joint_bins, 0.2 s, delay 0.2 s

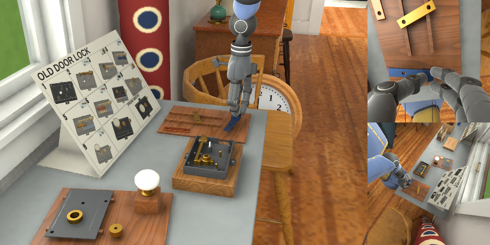R joints 123 58 -128 133 -72 6 -82, 552 -341 61, 0 0 -100, -47 -89 0, 4, tips 0 -14 177, 15 12 178, -15 12 178. Torso joints 580. Base. Camera 760 706 580, -4 -88 -47, -100 4 0

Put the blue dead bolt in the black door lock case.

129 128 129 128 127 129 128 0 128 128 128 128 128 128 128 128 128 128 128 128 128
